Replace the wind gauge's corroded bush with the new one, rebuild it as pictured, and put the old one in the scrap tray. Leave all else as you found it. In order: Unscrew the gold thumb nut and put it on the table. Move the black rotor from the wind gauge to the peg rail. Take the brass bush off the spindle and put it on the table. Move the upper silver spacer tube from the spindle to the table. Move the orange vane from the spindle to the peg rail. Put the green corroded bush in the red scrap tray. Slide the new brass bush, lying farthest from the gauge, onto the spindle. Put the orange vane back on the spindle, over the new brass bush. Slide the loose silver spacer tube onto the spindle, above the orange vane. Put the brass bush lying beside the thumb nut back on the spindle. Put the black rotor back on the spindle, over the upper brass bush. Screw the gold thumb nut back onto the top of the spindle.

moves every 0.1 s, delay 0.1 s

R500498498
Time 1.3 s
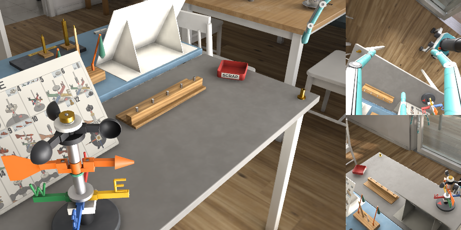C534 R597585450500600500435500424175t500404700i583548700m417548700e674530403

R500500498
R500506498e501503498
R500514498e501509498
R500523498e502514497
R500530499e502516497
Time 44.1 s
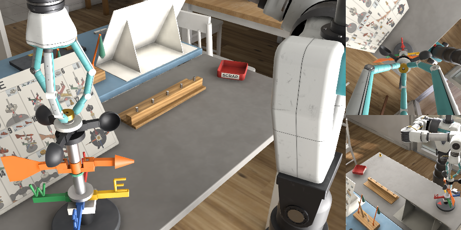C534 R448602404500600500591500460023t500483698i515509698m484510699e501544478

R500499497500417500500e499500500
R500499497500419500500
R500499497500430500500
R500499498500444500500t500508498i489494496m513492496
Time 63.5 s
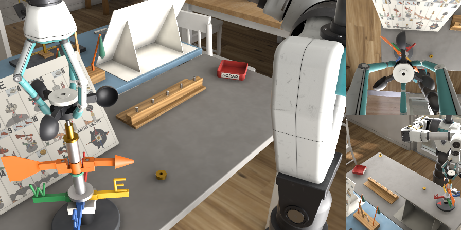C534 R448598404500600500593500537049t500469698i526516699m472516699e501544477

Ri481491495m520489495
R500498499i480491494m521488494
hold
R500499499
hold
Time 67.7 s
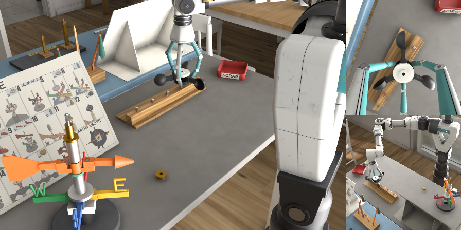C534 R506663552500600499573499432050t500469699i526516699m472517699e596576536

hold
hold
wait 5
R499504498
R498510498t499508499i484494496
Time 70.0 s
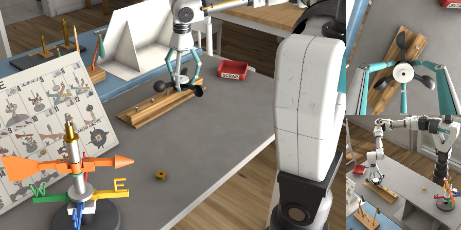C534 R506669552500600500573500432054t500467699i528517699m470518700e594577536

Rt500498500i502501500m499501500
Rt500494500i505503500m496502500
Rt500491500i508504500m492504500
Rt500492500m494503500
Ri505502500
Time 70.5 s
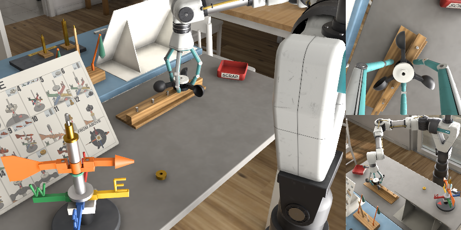C534 R506669552500600500573500432068t500459699i534521699m465521700e594577536

Rm499500500
Ri501500500
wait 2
R501486499
R500472498t500501500i499499500m501499500
R499449497m500499500
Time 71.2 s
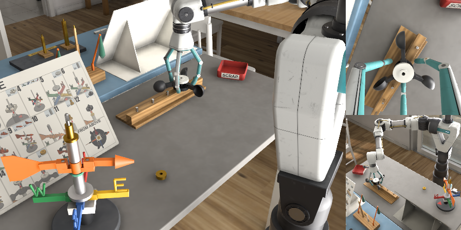C534 R506669552500600500573500432073t500457699i537522699m463522700e594577536

R498433492t500502500i498499500m502499500
R493423481t500504499i495497499m506497499
R489421469t500502500i498499500m502499500e493478501
R483425456t500503500i496498500m503498500e488476501
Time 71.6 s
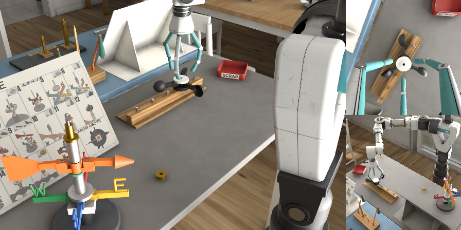C534 R505655551500600500573500432070t500458699i536521699m464521700e596572536

R478431445t500508500i490495499m509495499
R475439436t500503500i498499500m502499500
R473445431t500505499i495497499m506496499
R472451427t500501501i502501501m499501501
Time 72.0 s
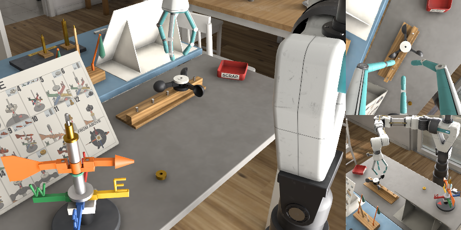C534 R499630536499600500573501432052t500466699i527516699m472516699e591565536

R471456424i499499501m501499501e457478497
R470460422t500501500i499499500m502499500e454477495
R469463421t500507498i491494498m509494498e450474492
R469466419t500505500i497498500m503498500
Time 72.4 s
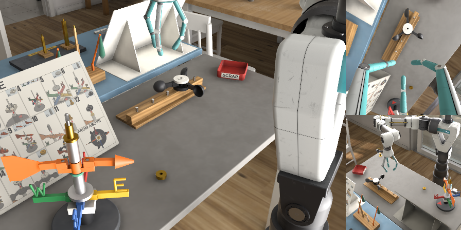C534 R490616514500600501573500432051t500467700i528516699m473516699e578559535

R469468419t500504500i496498500m504498500
R468471418t500499501i501501501m499501501
R468473417t500499500e440476476
R468475417t500505499i495497499m505497499e440474471
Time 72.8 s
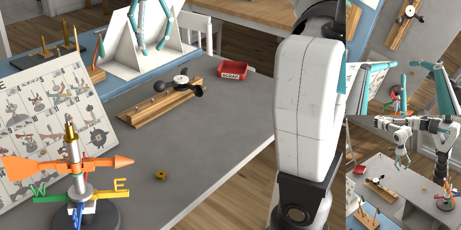C534 R481606489500600500573500432039t500473699i523513699m478513699e560551531

R468477416t500502500i499499500m501499500e440474466
R468479416t500502500i497498500m503498500e441476462
R467480415t500507499i490494498m510494498e440480457
R467482415t500501500i498499500m502499500e442480452
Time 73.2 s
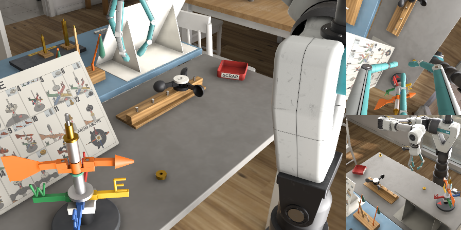C534 R471599464501600501573500432035t500475699i521512699m480511699e541542520

R467484415t500499501i503502501m496503501e445481448
R467486415
R467488414
R468491415
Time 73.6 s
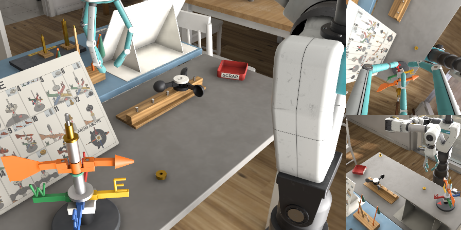C534 R461594439501600500573500432034t500476699i520511699m480512699e523536504

R469495419e458493437
R473499430e467495444
R479502443
R486506461
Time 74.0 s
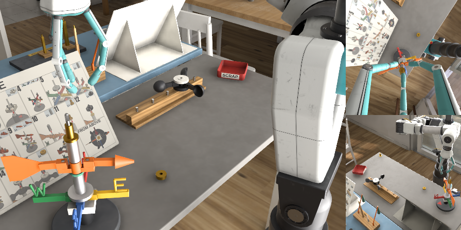C534 R452592414501600500573500432035t500476700i521512699m479512699e509533484

R492509476
R496509488
R499508494
hold
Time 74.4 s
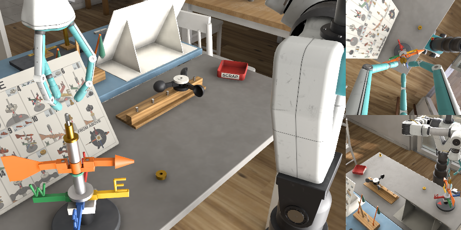C534 R448594405501600500573500432035t500476700i521512699m479512699e504533476

hold
hold
hold
hold
hold
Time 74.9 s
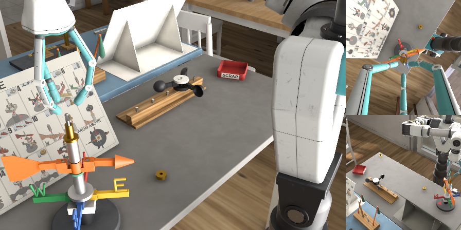C534 R448596404500600500573500432035t500476700i521512699m479512699e504534476

R500500499
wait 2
R501512499
R501524499
R501535499e497516507
R501538499
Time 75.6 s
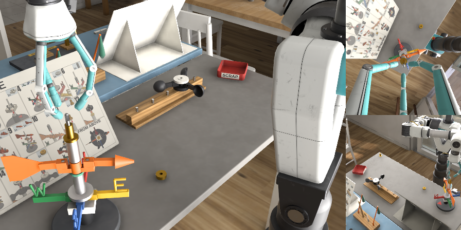C534 R448600404500600500573500432035t500476700i521512699m479512699e504536476

R501532498
R501524498
hold
hold
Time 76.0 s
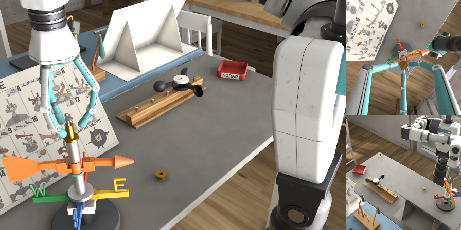C534 R448610404500600500573500432035t500476700i521512699m479512699e502540478

R501502498
Rt500503500i498499500m502498500
Rt500509500i493496500m507496500
Rt500512500i490494500m510494500
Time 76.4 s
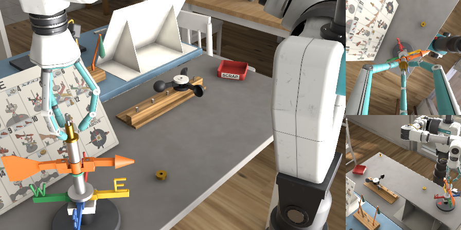C534 R448611404500600500573500432032t500478700i520511699m480511699e502541478

Rt500502499i498499499m502499499
R500499499t500506498i492495497m508495497
Rt500503500i497498500m503498500
Rt500504499i495497499m505497499
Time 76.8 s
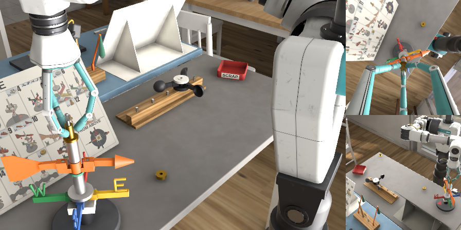C534 R448611404500600500573500432017t500485699i513507698m487508698e502541478

Rt500507498i490495497m510495497
Rt500512495i484491493m516491493
Rt500511496
hold
Rm515492494
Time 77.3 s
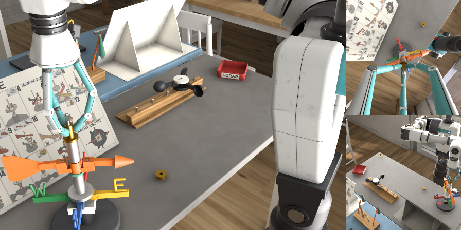C534 R448611404500600500573500432010t500489698i510506698m490506698e502541478

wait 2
R501488498
R500475498
R500460499
R501453499e506478494
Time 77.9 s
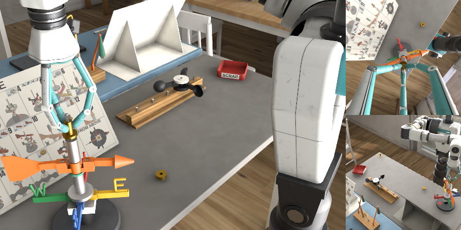C534 R448609404500600500573500432010t500489698i511506698m490506698e503540478

R501458499
R501467499
R501480498t500509497m515493494
hold
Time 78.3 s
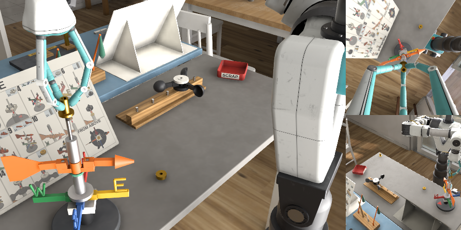C534 R448596404500600500573500432010t500489698i511506698m490506698e504534476

hold
hold
hold
hold
R504497507
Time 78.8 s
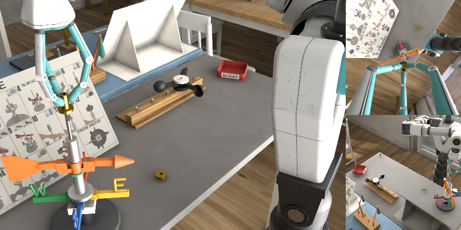C534 R448594404500600500573500432010t500489698i511506698m490506698e504533476

R510496518
R519500537e520501538
R527508553
R533519564
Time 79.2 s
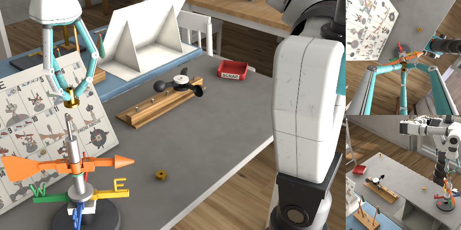C534 R450593408500600500573500432010t500489698i511506698m490506698e507533480

R536528569i484491493m516494494e540519566
R536537569
R536544567
R534551563
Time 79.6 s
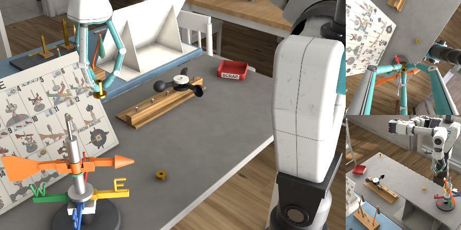C534 R460601429500600500573500432010t500489698i511506698m490507698e518537500

R531557559
R529562554e543538543
R527567549
R524572543
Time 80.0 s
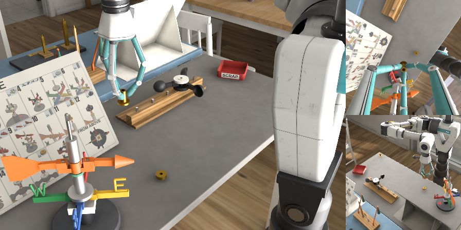C534 R470620450500600499573500432010t500489698i511506698m490507698e531549516

R521576537m515492494
R517580530e527546520
R513582524e521546514
R510582517e515545509
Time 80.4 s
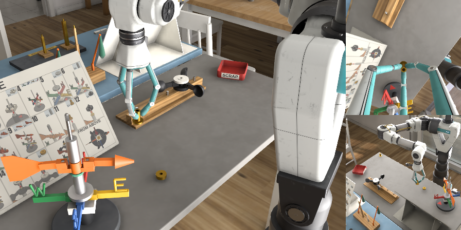C534 R476643462500600499573499432010t500489698i511506698m490506698e541562525

R507579511e509544504
R505567505e505537501
R503553502
R501536500
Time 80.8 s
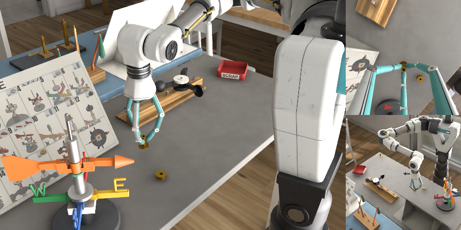C534 R478667466501600500573499432010t500489698i511506698m490506698e544575527

R501523499
R501512499t500508498i483492493
hold
hold
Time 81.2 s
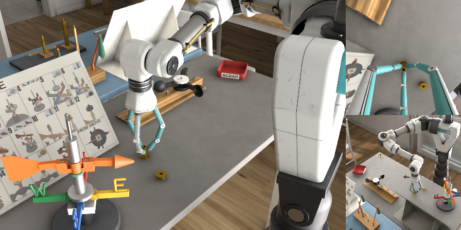C534 R478674467500600500573500432010t500489698i511506698m490506698e544581526

hold
Rt500507498i487494495m511495496
Rt500502499i496498498m504498498
Rt500499500i501500500m499500500
Rt500499500i501501500m499501500
Rt500498500i501501500m499501500
Rt500498500i502501500m498501500
Rt500494500i505503500m495503500
Rt500493501i506503501m494503501
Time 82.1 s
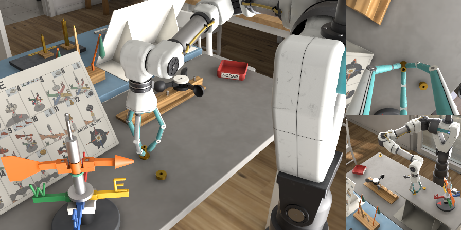C534 R478675467500600500573500432016t500485699i513507698m488507698e544581526

Ri505503501m495503501
hold
Rt500499500m498501500
Rt500499500
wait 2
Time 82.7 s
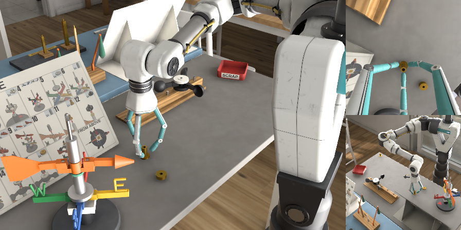C534 R478675467500600500573500432031t500478700i519511699m481511699e544581526

R500487499
R499472498t500499500i501501500m499500500
R498450497
R498432495t500498500i502501500m498501500
R496420490m499501500e498456500
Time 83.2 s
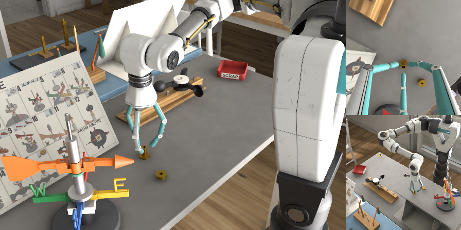C534 R478669466500600500573500432033t500477700i520512699m480511699e544578527

R494414485t500498500i502501500m498501500e493452496
R490413478e485452490
R487414471t500498500i502501500m498501500e480451485
R484417464
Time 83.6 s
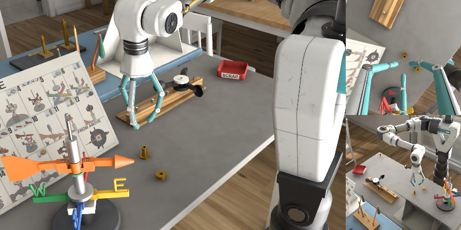C534 R476648464499600500573500432037t500475700i521512700m478512699e542564526

R481420459t500498500i502501500m498501500
R479425452t500498500
R476429447m499501500e464459463
R473435441e461460456
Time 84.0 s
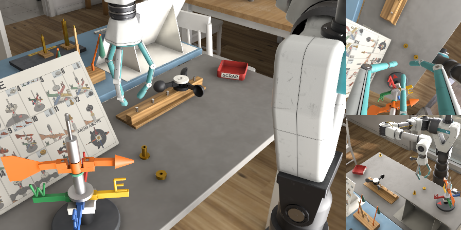C534 R472623454500600500573500432041t500473700i523513700m476513699e533550518

R471440437e460462450
R468447432e458466443
R466453429
R465463426
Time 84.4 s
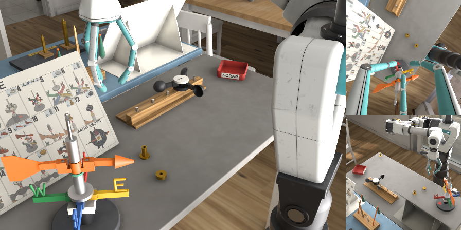C534 R462601434500600500573500432043t500472700i524514700m476514699e521538503

R466473427
R470489436e468492442
R477501450
R485510467
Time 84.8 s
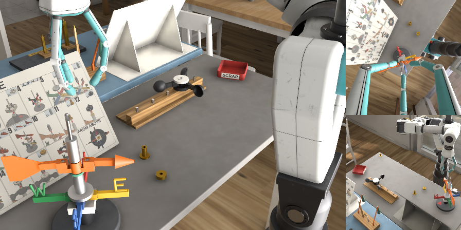C534 R452591412501600500573499432043t500472700i524514700m476514699e508532482

R492513482
R497512491
R499510496
hold
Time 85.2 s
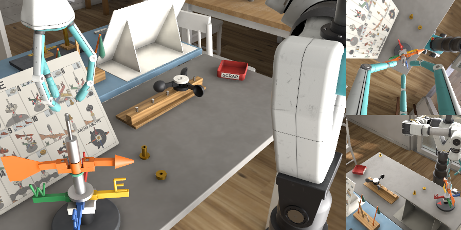C534 R448595404501600500573500432043t500472700i524514700m476514699e505533476

hold
R501500499
hold
hold
R501511499
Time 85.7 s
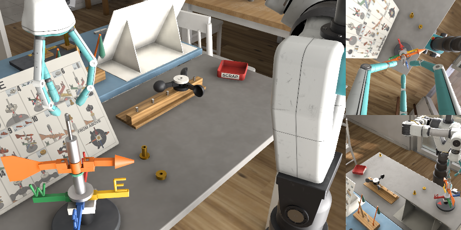C534 R448596404500600500573500432043t500472700i524514700m476514699e504534476

R501523499
R501540499
R500550499e493524506
R500552499e495523507
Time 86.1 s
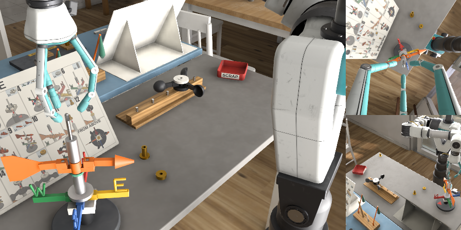C534 R448602404500600500573500432043t500472700i524514700m476514699e503537477

R501546498e495521505
R501535498
R501524499
R500514499
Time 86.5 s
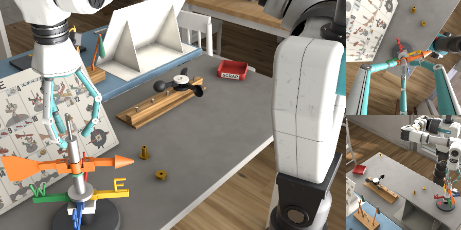C534 R448617404500600500573500432043t500472700i524514700m476514699e502543478

hold
hold
Rt500503500i497499500m502499500
Rt500509500i493496500m507496500
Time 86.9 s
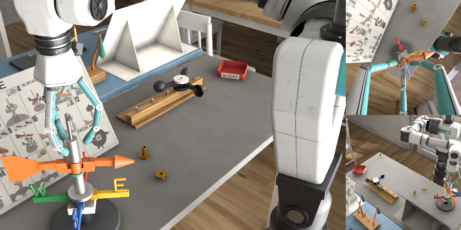C534 R448620404500600500573500432043t500472700i524514700m476514699e501545479

Rt500512500i489494500m510494500
Rt500502499i498498499m502499499
Rt500507498i492495497m508495497
Rt500503500i497498500m503498500
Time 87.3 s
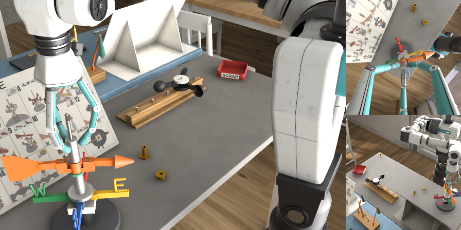C534 R448620404500600500573500432024t500482700i516509700m483510699e501545479

Rt500504499i495497499m505497499
Rt500507498i489494497m510495497
Rt500512495i483491493m516491493
Rt500511496m515491494
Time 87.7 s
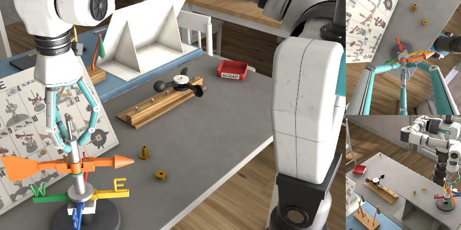C534 R448620404500600500573500432019t500484698i514508699m485508699e501545479

Ri485492494m515491494
Rt500509497
Rm516491494
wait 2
R500486498
R500471498
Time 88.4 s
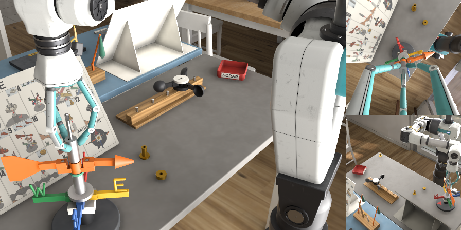C534 R448620404500600500573500432017t500486698i513507698m486508698e501545479

R500452498
R501439498e508471494
R501433498e508467490
R501435498i484493494e508468489
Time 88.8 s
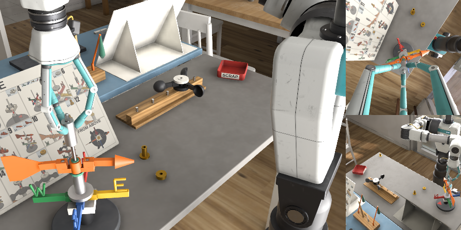C534 R448607404500600500573500432017t500486698i513507698m486508698e503540478

R501447498
R501462499
R500477499
hold
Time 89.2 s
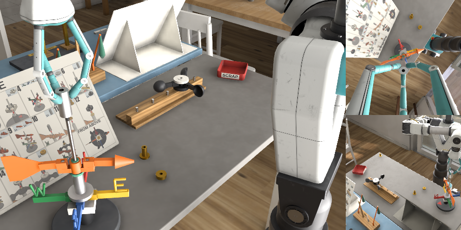C534 R448591404500600500573500432017t500486698i513507698m486508698e505532475

hold
hold
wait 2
R504493504
R508490511
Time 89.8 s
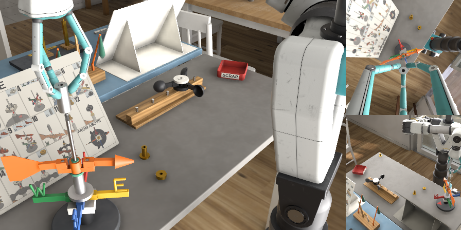C534 R448589404500600500573500432017t500486698i513507698m486508698e505531475

R517496527
R525508542e522505545
R532523555e529512558
R536535562
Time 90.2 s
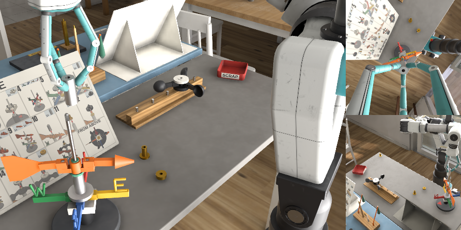C534 R451588410500600500573500432017t500486698i513507698m486508698e508530481

R539543564t500508498i484494494
R539548564
R539551563e546533561
R537553561e547534555
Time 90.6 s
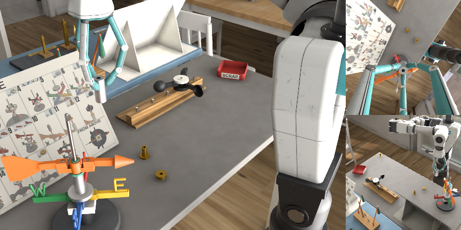C534 R462600430500600500573500432017t500485698i512507698m486508698e519537502

R537555560e551534551
R536556559
R535557559
R535558558
